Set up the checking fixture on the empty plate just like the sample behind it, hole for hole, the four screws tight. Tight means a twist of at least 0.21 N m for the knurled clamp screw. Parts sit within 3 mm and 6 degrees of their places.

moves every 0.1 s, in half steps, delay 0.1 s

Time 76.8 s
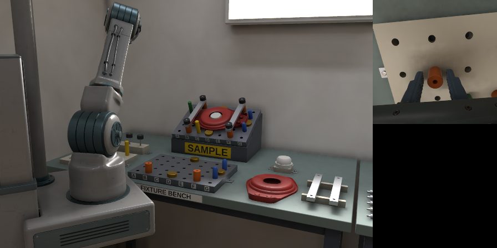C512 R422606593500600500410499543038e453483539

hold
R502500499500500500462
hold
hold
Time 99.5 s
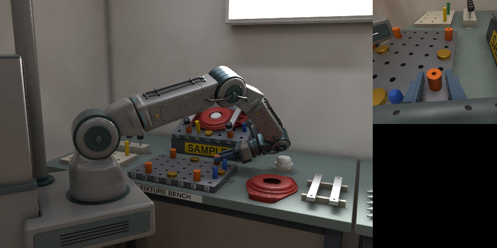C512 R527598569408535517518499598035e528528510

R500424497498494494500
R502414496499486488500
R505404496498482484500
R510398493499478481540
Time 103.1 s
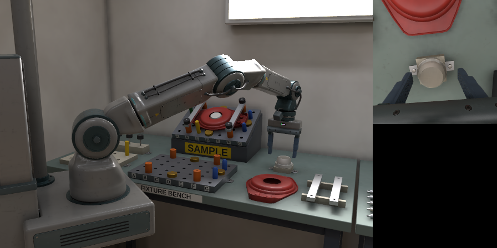C512 R588599567498600499411499545076e527523507

R507502502502496496500
hold
hold
hold
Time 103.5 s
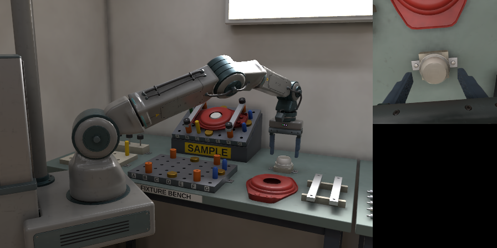C512 R589599567500600500410500543076e527523507

R500514500
R500528500
R499536498
R500532500
R502526499
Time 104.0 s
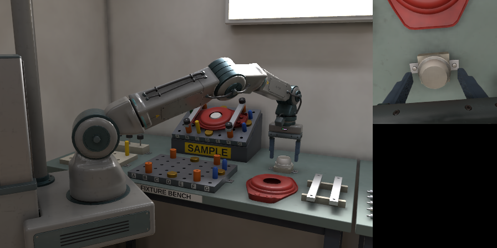C512 R589605567500600500410500543076e528525507

R500522500
R499514498
hold
hold
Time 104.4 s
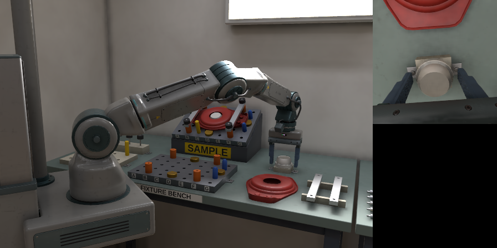C512 R589608567500600500410500543076e528526507

hold
R500500500502500499460
R500500500502500499460
R500500500500500500460
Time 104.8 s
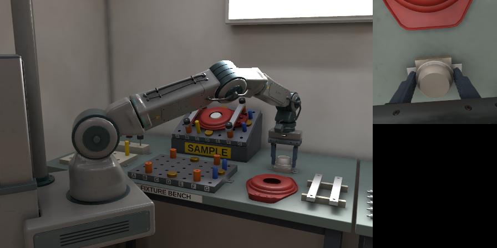C512 R589608567500600501410500543061e528526507

R500500500500500500490
R500494500500500500490
R500488500500500500490
R500474500
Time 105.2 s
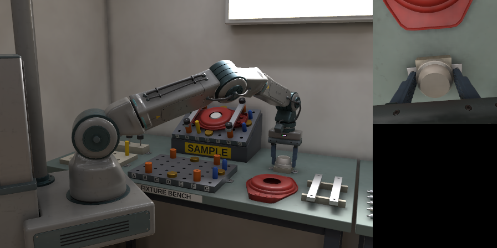C512 R589607567500600500410500543061e528526507

R500462500
R492452499
R476446498
R451446494
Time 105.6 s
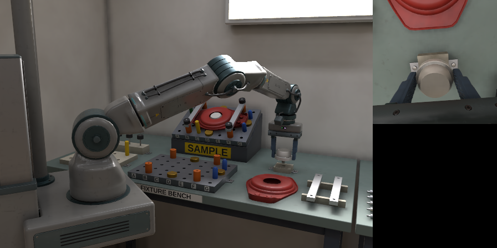C512 R586597567500600501410500543061e526520505

R420452492
R397466488e464412457
R385476488e459416458
R383484486e455424466
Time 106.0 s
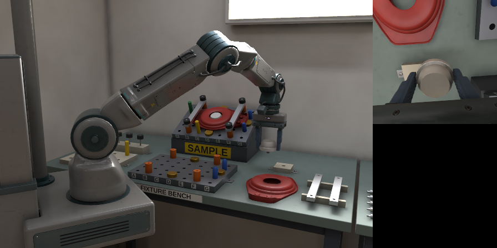C512 R566591565501600501410500543061e519502498

R382490487e452430475
R382494487e450438482
R382496487e448442486
R382500487e447448489
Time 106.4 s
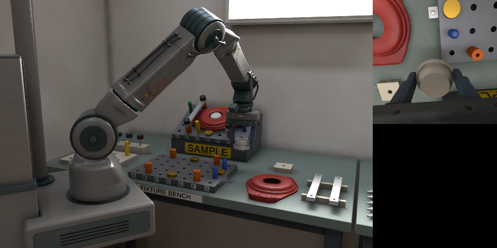C512 R542590562501600501410500543061e508488494

R383502486e448452493
R383506486e449456498
R382508487e450460502
R385516488e453468507
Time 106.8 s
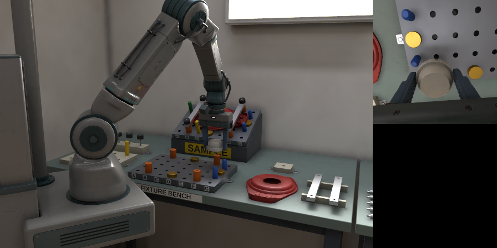C512 R521591560501600501410500543061e497479493

R392522488
R409532490
R431538494
R458540496
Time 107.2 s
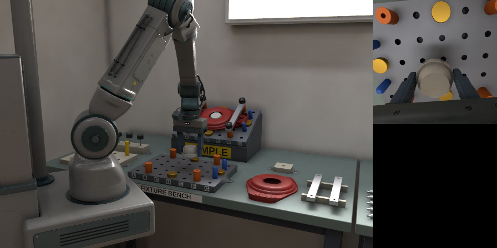C512 R500599558500600501410500543061e491476497

R480532497
R493520498
hold
R500502500
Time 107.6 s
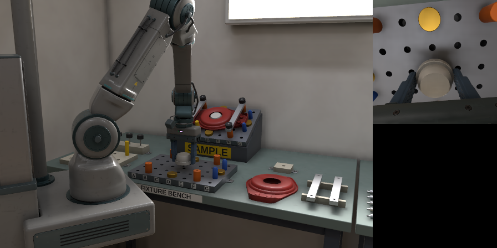C512 R499602558500600501410500543061e492477500

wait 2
R502502499
R502504499
R502506499
R501506502
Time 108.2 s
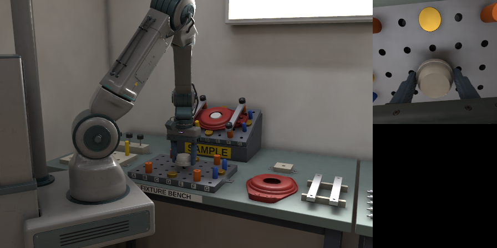C512 R499603558500600501410500543061e492477500

R500508500
R500508500
hold
hold
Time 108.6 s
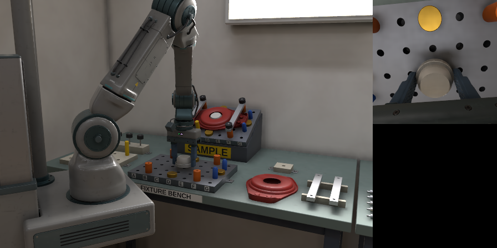C512 R499605558500600501410500543061e493478501

hold
R500504500
R500510500
R500512500
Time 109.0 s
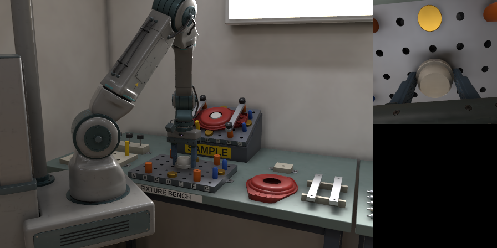C512 R499606558500600501410500543061e494479502

R500510500
hold
R500502500500500500512
R500502500
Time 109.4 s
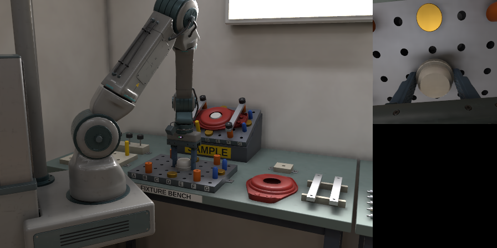C512 R499607558500600501410500543071e494479503

hold
hold
R500498500
R500488500
R500474500
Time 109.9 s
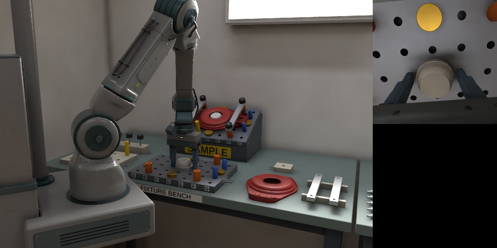C512 R499607558500600501410500543073e494479502

R502456499
R503444498500502500500
R516442488500514500500
R531452475500526500537
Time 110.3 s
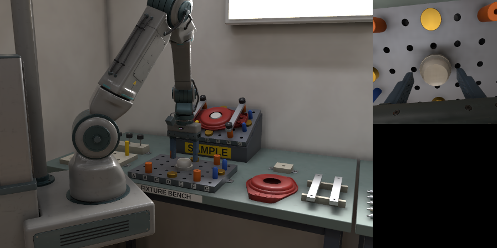C512 R501595557500600501413500549073e489474496

R544466465501534502500e488486459
R550478461500538503500
R555486460498538501500
R555490460500538500500
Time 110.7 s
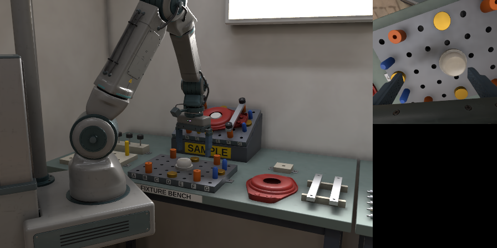C512 R510591550499600501426499567110e486472489

R554494458500538500500
R555496457500540500500
R556498459500538500500
R555498460500538500500
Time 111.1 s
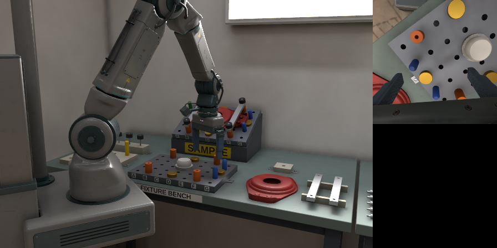C512 R521590541500600501447499585110e487471486

R555498460500538500500
R555498460500538500500
R555500460502538499500
R554502458502538499500
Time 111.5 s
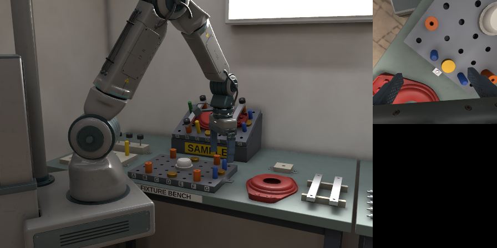C512 R534590532500600502475498597110e488472483

R554502458502538499500
R556504459500538500500e521512482
R556506459500538500500
R555508460500538500500
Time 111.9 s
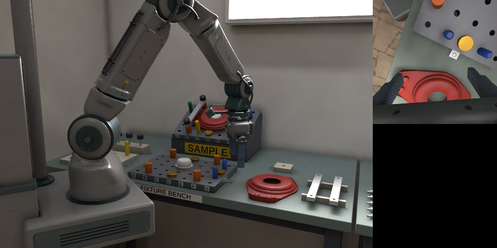C512 R544590524500600503499497600110e492474480

R553512461502538499500
R553516461502538499500
R555524460502538499500
R552530462500536500500
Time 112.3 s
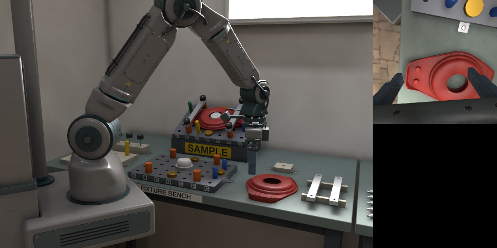C512 R555594516501600503526496597110e497477478

R542540469500532500500
R531544478500528500500
R516538488502518499500
R504528495
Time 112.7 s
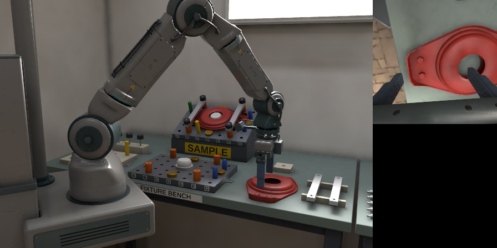C512 R562603511502600504544496590110e504483478

R499514498499502498500
hold
R500500500500500500500
hold
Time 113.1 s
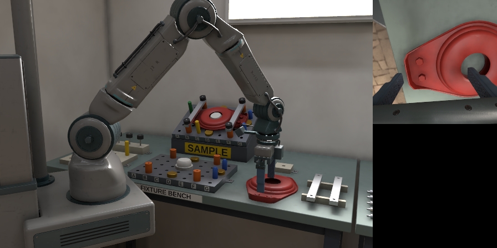C512 R562604511502600503545496589110e505483479

R500500500
hold
R500508500
R500516500
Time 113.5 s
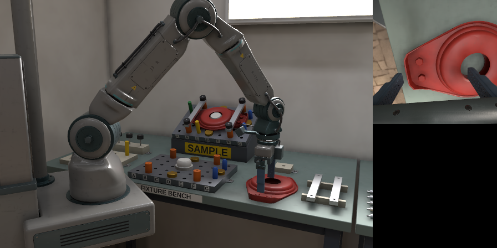C512 R562604511502600504545496589110e505484479

R500522500
R501520502
R500514500
R500508500
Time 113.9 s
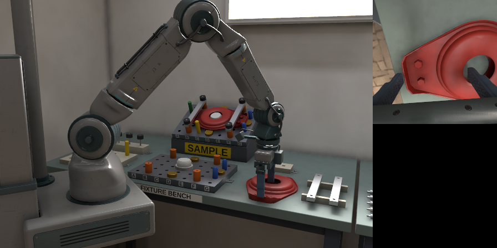C512 R562608511502600503545496589110e507485479

R500504500
hold
hold
R500500500500500500460
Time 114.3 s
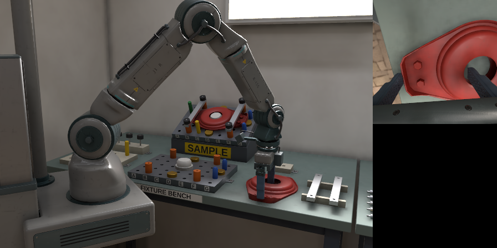C512 R562609511502600503545496589110e508486479

R500500500500500500460
R500500500500500500460
R500500500500500500490
R500500500500500500490
R500496500500500500490
R500488500
R500478500
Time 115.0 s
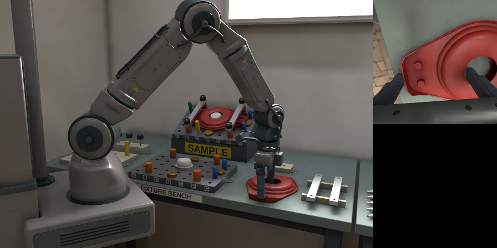C512 R562609511502600503545497589106e507486480

R501468502502498499500
R500458503503492498500
R495444506503484498500
R486438515503474498500
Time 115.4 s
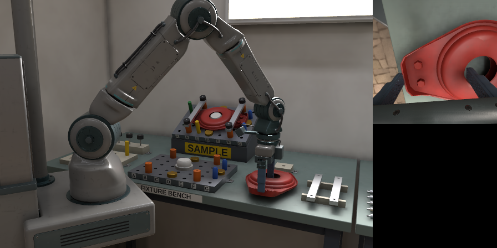C512 R561599512501600502537498593106e503482479

R476440525503468498500e468474484
R468452531502464499500
R466460535503462500500
R464470539504460499500
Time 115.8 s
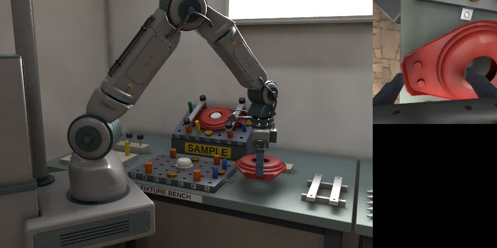C512 R555591517501600502515498599106e497477478

R464476539504462499500
R460484537503462500500
R461486538503462500500
R461490538503462500500
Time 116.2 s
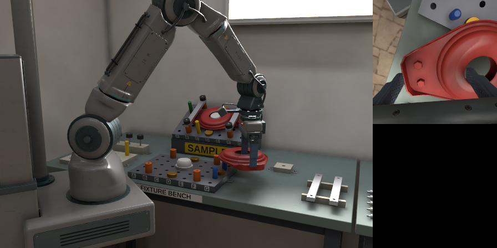C512 R548588525500600502487498599106e494475479

R460490537504462499500
R458494538503462500500
R457494536503462500500
R457496536504462502500
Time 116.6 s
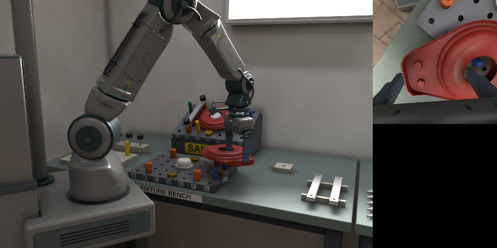C512 R539588532500600502460498592106e492474481

R456496535507464502500
R456498532504464502500
R458498534503462500500
R456498535502460503500e505504504
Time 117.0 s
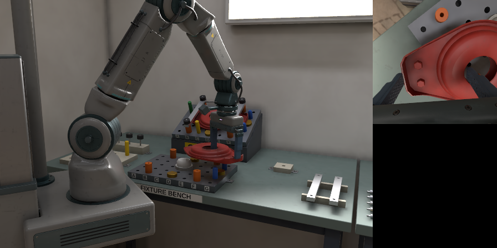C512 R530588540499600502434498575106e491473483

R454500536505462504500e508506501
R456502532504462502500e508506504
R455504530504464502500
R457508529502466503500
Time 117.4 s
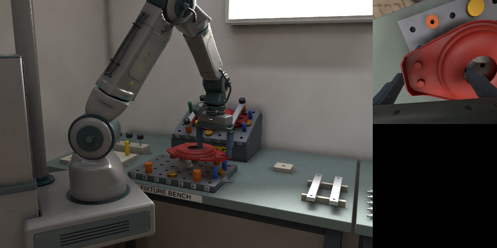C512 R521589547498600502416497555106e492474484

R465512526504470505500
R477514517502478503500
R489512505502490503500
R497506500
